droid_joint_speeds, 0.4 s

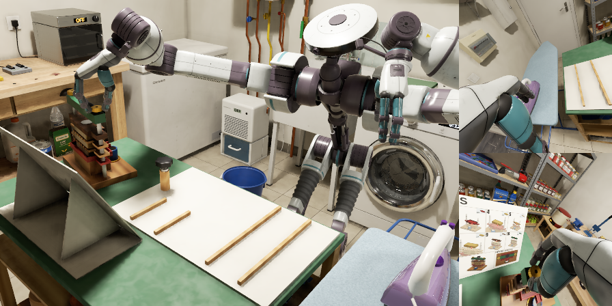R joints 143 62 -81 93 60 -109 75, 779 -514 266, 0 0 -100, 54 -84 0, 24, tips 20 35 153, 34 80 155, 8 79 154. L joints 152 65 -70 136 91 -112 86, 515 252 285, 0 0 -100, -94 -34 0, 119, tips 21 14 152, 30 -130 154, 6 -130 154. Torso joints 280. Camera 1583 394 684, -78 -44 -44, -50 87 3

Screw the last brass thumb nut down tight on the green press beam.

[-0.12, 0.28, 0.18, -0.02, 0.66, 0.93, -1.79, 0.74, 0.001, -0.011, 0.001, 0.000, 0.012, 0.000, 0.000, 0.017, 0.001, -0.01, 0.01, -0.01, 0.00, -0.01, 0.01, -0.01, 0.00, 0.000, 0.000, 0.000, 0.000, 0.000, 0.000, 0.000, 0.000, 0.000, 0.004]
